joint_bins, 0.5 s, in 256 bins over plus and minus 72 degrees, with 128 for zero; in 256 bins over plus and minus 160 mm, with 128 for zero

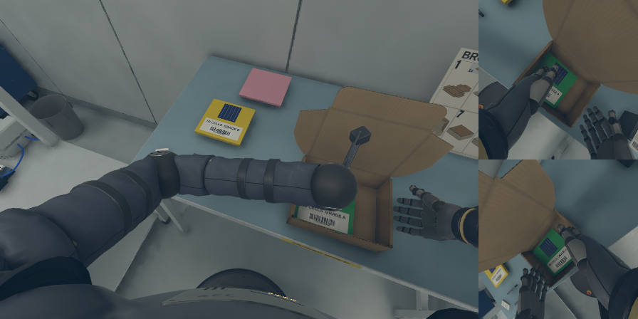R joints -46 55 29 139 63 -60 120, 353 -284 989, 38 81 -45, 28 -56 -78, 30, tips 56 104 75, 27 144 97, 5 153 102, -18 145 97, -40 123 85. L joints 49 -4 -82 103 29 -86 159, 354 -233 964, -5 -82 -58, -57 -45 69, 30, tips 55 -104 74, 27 -143 96, 4 -153 102, -18 -145 98, -40 -123 85. Torso joints 779. Base. Head 7 58. Camera 119 8 1475, 52 6 -85, 12 -99 0

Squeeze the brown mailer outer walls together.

127 105 137 116 144 122 93 79 128 128 128 128 128 128 128 128 128 128 128 128 128 128 128 108 155 146 156 123 136 126 79 128 128 128 128 128 128 128 128 128 128 128 128 128 128 128 128 128 128 128 128 128
